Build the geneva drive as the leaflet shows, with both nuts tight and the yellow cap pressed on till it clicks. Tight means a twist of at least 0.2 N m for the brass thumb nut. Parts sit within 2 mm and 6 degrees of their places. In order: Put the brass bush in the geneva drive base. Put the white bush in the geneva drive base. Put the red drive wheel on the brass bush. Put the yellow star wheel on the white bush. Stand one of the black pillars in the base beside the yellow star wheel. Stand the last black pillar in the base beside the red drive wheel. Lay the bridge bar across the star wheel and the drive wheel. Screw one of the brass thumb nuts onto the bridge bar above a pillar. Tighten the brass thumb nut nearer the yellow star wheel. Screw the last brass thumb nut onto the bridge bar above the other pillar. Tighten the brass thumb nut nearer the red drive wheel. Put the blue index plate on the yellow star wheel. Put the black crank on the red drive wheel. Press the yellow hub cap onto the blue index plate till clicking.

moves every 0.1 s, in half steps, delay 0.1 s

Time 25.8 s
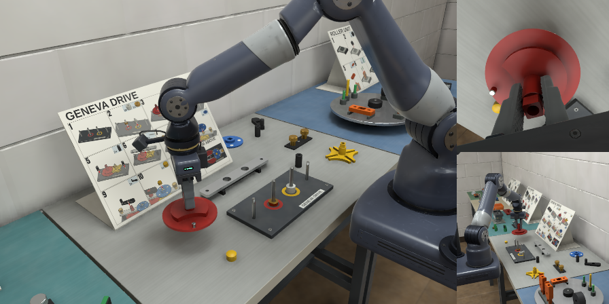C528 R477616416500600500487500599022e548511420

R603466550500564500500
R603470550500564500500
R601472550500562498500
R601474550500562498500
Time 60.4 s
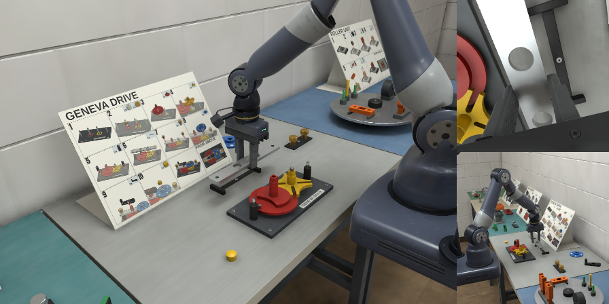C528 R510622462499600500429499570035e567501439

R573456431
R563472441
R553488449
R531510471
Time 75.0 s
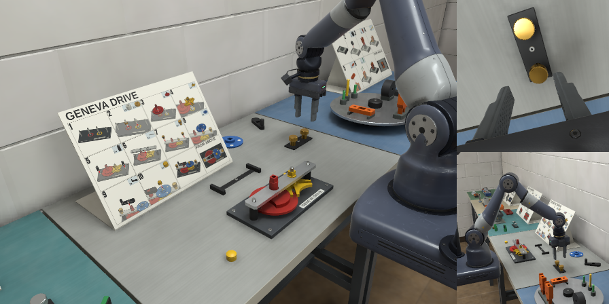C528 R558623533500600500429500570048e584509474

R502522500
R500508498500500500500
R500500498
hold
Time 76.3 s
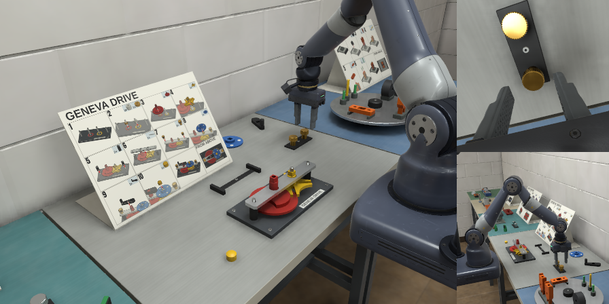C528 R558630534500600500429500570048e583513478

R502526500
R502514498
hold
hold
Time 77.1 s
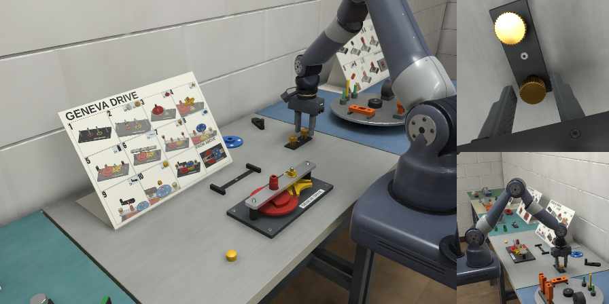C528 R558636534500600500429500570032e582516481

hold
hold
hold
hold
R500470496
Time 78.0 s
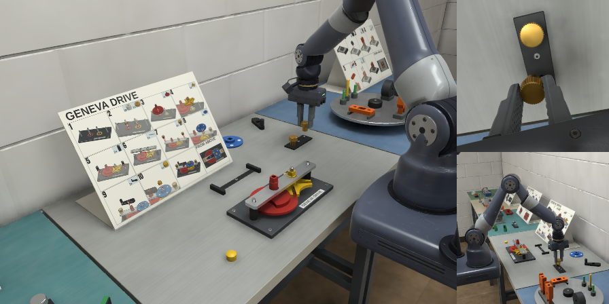C528 R556624524500600500416500555026e584506469

R482468396500436500500
R482474394500432500500
R482476396498432500500
R482478398498434500500
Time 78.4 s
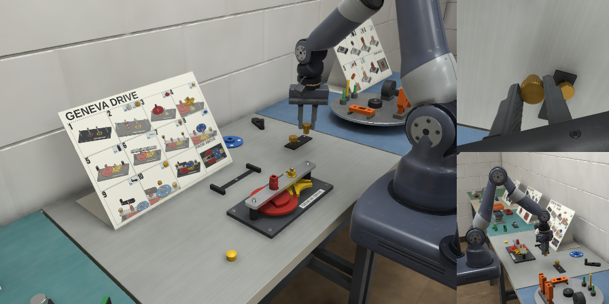C528 R553617501500600501400500508026e586498452

R482480396498432500500
R482482396498432500500
R482486396498434500500
R484494404498442500500
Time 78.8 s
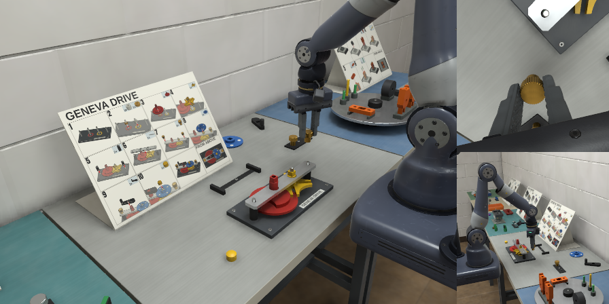C528 R549614481500600501407500463026e589494441

R486504414498452500500
R489518442500472500500
R495526472500488502500
R498520490
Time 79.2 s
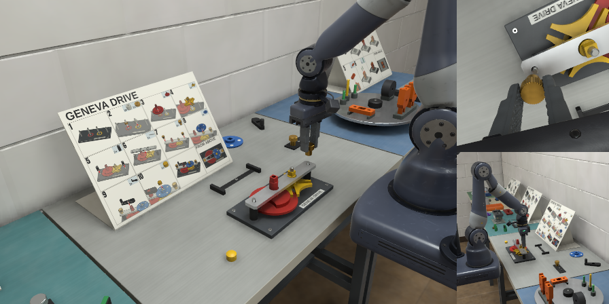C528 R547617465500600501422500437026e590493434

hold
hold
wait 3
R500500502
hold
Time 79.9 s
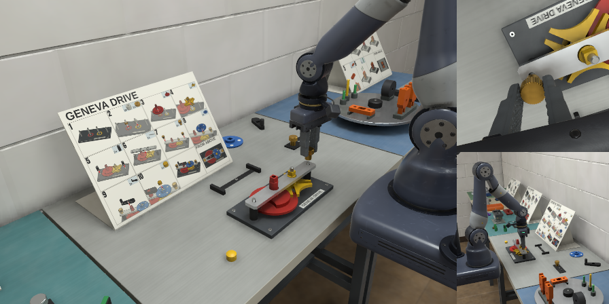C528 R547618464500600500422500437026e590493434

hold
hold
R502500502
R502504502
R502508500
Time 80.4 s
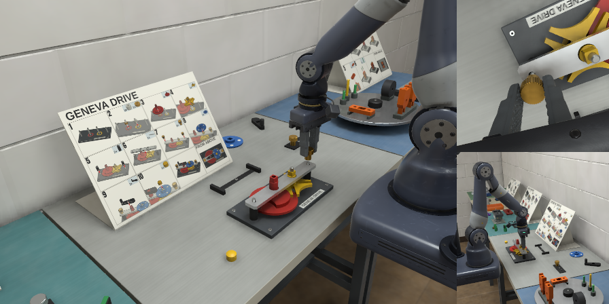C528 R547619465500600500422500437026e589493435

R502510500
R502510500
R500510500
R500510500
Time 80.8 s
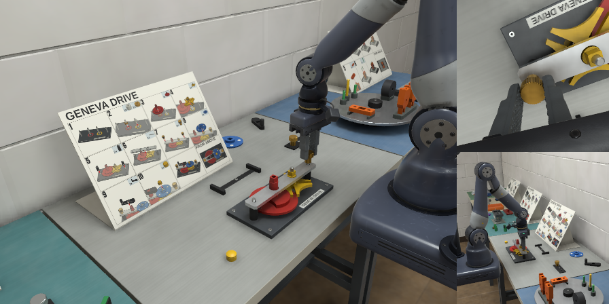C528 R547621465500600500422500437026e587494436

R502510500
R502498500
hold
hold
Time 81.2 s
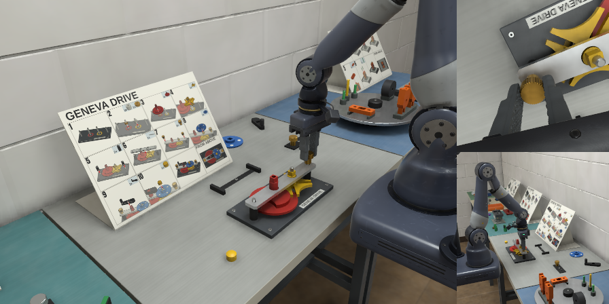C528 R547621465500600500422500437026e587494436

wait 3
R500498500498546500500
R500498500498592500500
R500498500500606500500
R502498500500606500500
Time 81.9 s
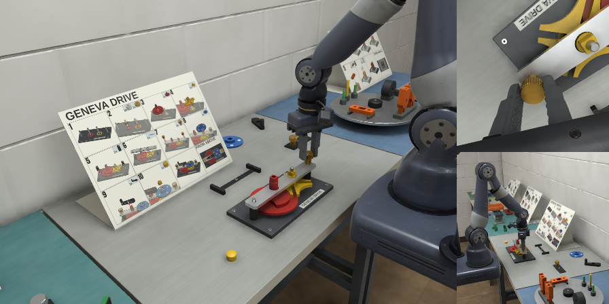C528 R547621465500600500403500477026e587494437

R502498500500606500500
R502498500500608500500
R502498500500606500500
R502498500500608500500
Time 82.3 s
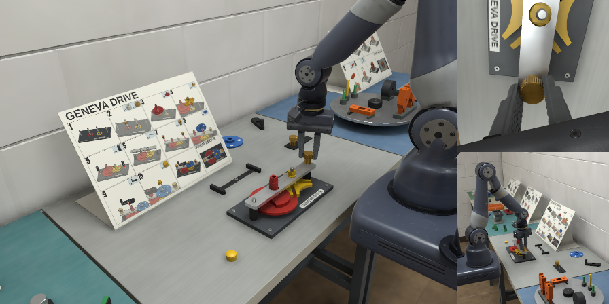C528 R547621465500600500411500546026e587494437

R502498500500606500500
R502498500500610500500
R502498500502610500500
R502498500502608500500
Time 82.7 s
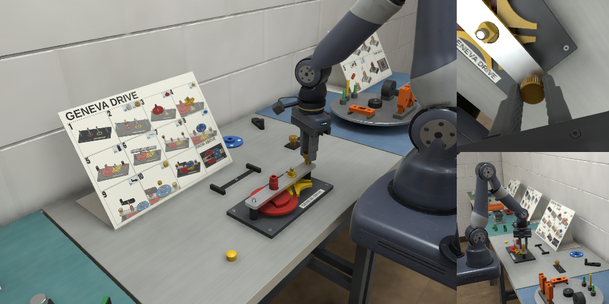C528 R547621465500600499473501596026e587494437

R502498500500608500500
R502498500502606500500
R502498500502610500500
R502498500500608500500
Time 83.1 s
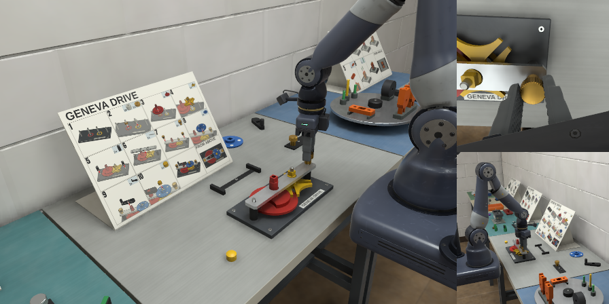C528 R547621465500600500552500585026e587494437

R502498500500606500500
R502498500500608500500
R502498500500608500500
R502498500500606500500
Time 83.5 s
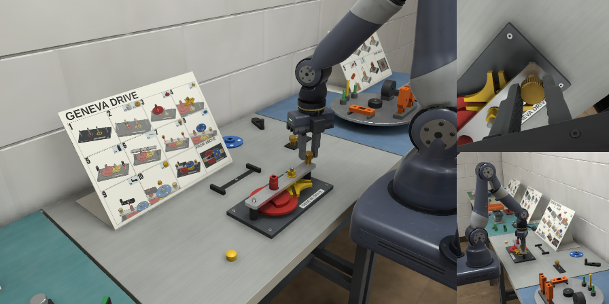C528 R547621465500600500598500519026e587494437

R502498500500608500500
R502498500500610500500
R502498500500610500500
R500498500500608500500
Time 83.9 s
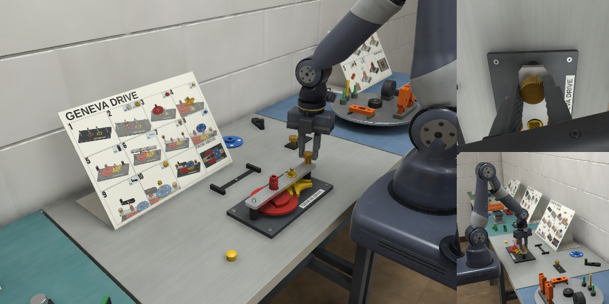C528 R547621465500600500575500434026e587494437

R500496500500608500500
R500496500500606500500
R500496500500606500500
R500496500500602500500
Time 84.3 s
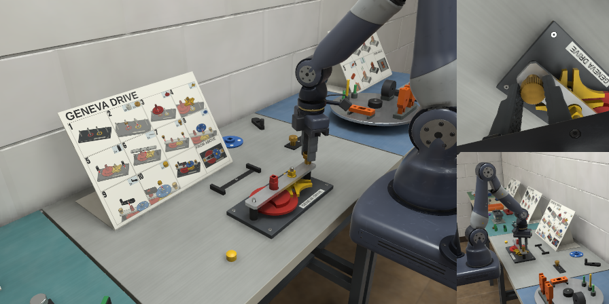C528 R547621465500600500513500401026e587494437

R500496500500562500500
R500496500500520500500
hold
R500496500500500500500
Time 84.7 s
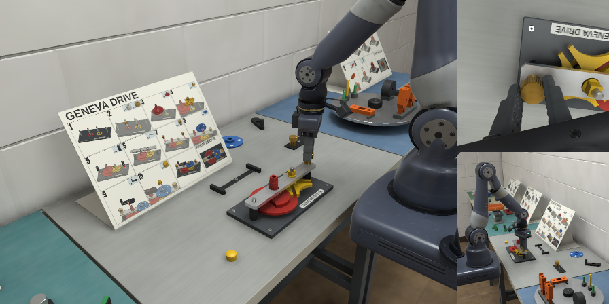C528 R547621465500600500465500406026e587494437

R502498500
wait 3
R500500500500500500510
R500500500500500500509
hold
hold
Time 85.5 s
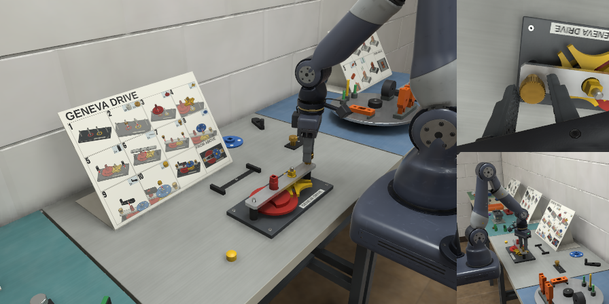C528 R546621465500600500465500406035e587494437

hold
R502500500500488500500
R502500502500468500500
R500500502500440500500
R500498502500412500500
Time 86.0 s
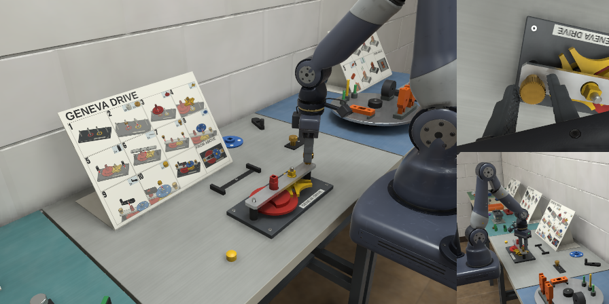C528 R547622465500600500482500402035e586494437

R500498500500398500500
R502500500500394500500
R502500500500394500500
R502500500500396500500
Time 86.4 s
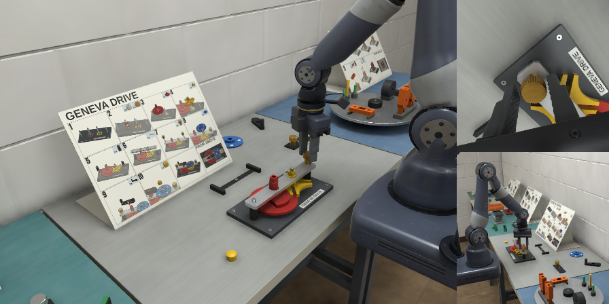C528 R546622465500600500555500417035e587494437

R500498500500396500500
R500498500500394500500
R502500500500394500500
R502500500498394498500
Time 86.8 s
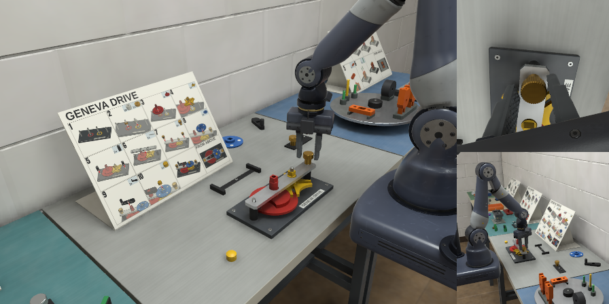C528 R546621465500600500596500471035e587494437

R500500500498394498500
R500500502500396500500
R502500500500394500500
R502498500500396500500
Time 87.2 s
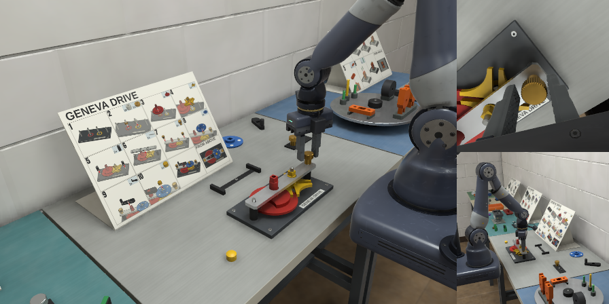C528 R546622465500600500587500549035e586494437

R502498500500394500500
R502500500500394500500
R502500500500396500500
R500500500500394500500
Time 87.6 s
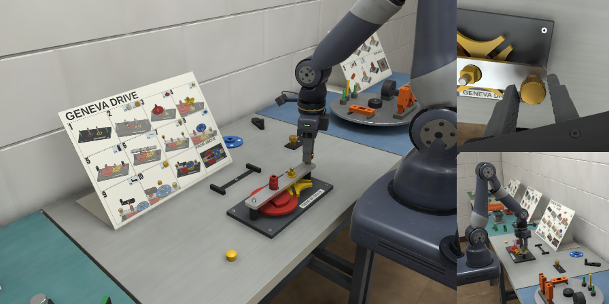C528 R547621465500600500516500599035e587494437

R500498502500396500500
R500498502500394500500
R502500500500396500500
R502500500500394498500
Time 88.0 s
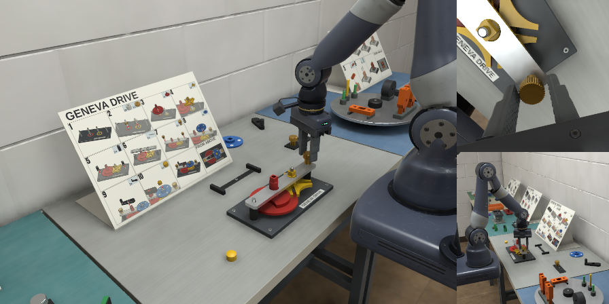C528 R546621465500600500449500586035e587494437

R502500500500396498500
R500500500500396500500
R502500500500394500500
R502498500500396500500
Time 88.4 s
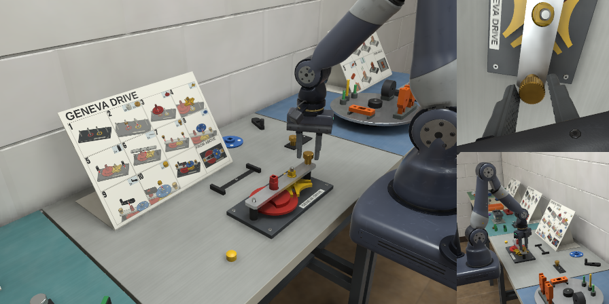C528 R546622465500600500403500522035e586494437

R500498500498394500500
R500500500498398500500
R502500500500432500500
R502500500500472500500
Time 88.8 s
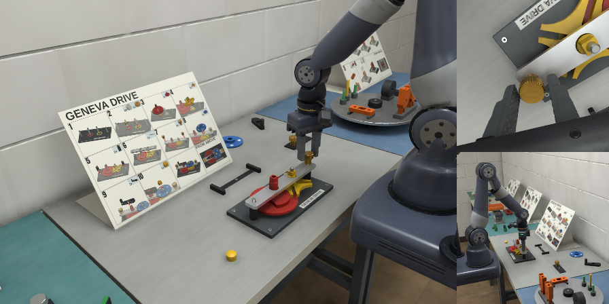C528 R546621465500600500415500447035e586494437

hold
R502498502500500500466
R502498500
hold
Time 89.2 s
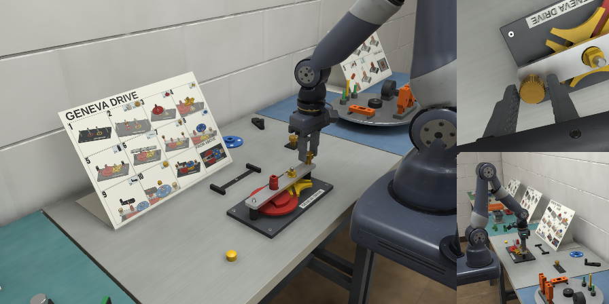C528 R546621465500600500423500436030e586494437

hold
hold
hold
R502500500500546500500
R502500500500592500500
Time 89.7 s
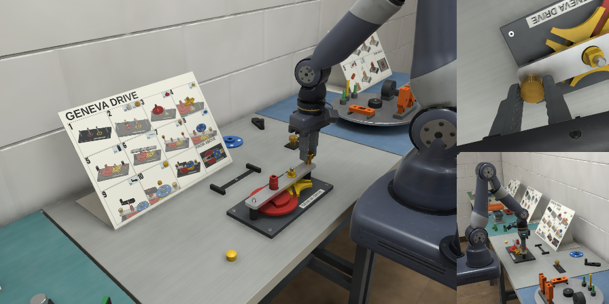C528 R546621465500600500423500437026e587494437

R500500500500606500500
R500500500500608500500
R500500500502608500500
R500500500502608500500
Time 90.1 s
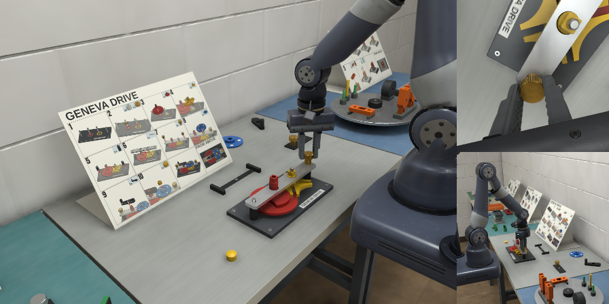C528 R547621465500600500402500517026e587494437

R500500500500606502500
R500500500500608502500
R498500500500608500500
R498500500502610500500
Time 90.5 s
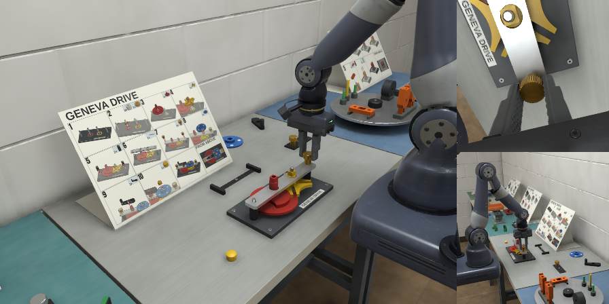C528 R547621465501600500445501583026e586494437

R498500500502610502500
R498500502502608502500
R498500502502608502500
R498500502502606502500
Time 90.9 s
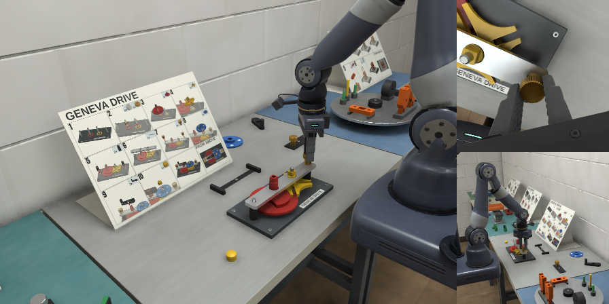C528 R547621465501600499515501599026e586494437

R498500502502610500500
R498500502502610500500
R498498502502608500500
R498498504502608500500
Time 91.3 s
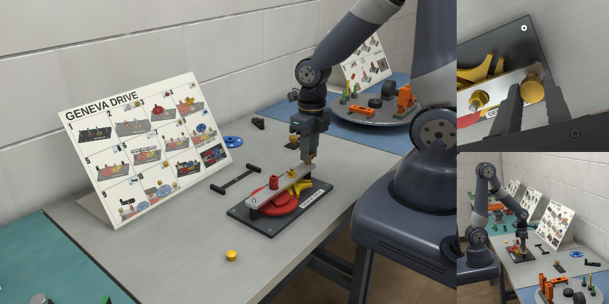C528 R547621465500600499582500557026e586494437

R500498504502608500500
R500498504502608500500
R500498504502606498500
R500498504502608498500
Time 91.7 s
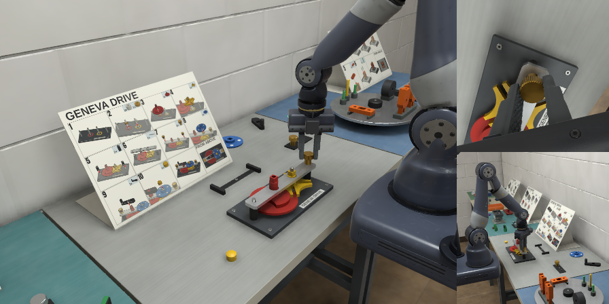C528 R547622465500600499598500479026e587494437

R500498504502606498500
R502498502502610500500
R502498502500608500500
R502498502500606500500
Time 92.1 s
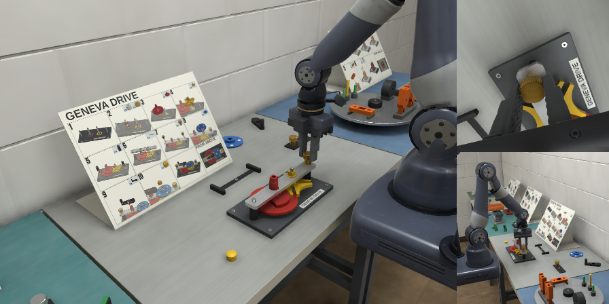C528 R546622465500600500550500414026e587494437

R502498502500608500500
R502498502500600500500
R502498502502562500500
hold
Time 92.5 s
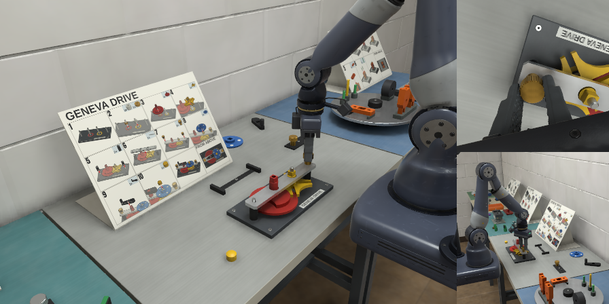C528 R546622465500600500468500405026e586494437

R502498500500504500500
hold
hold
hold
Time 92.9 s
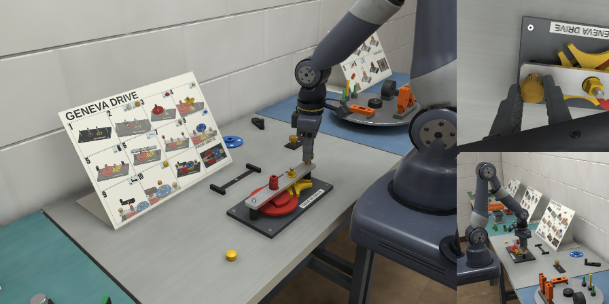C528 R546622465500600500464500407026e586494437

hold
hold
R504496500
hold
hold
R502500500
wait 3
R502500500500500500510
R502500500500500500509
hold
hold
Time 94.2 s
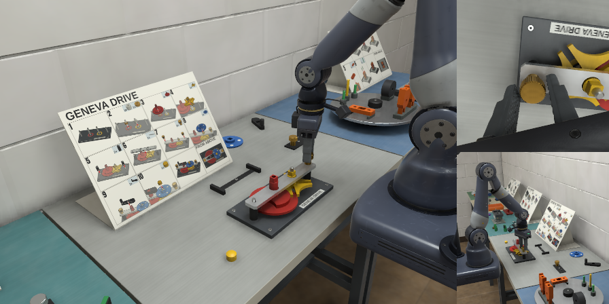C528 R547622465500600500464500407035e586494437

R502498500500494500500
R502498500500478500500
R502498500500454500500
R502500500500424500500
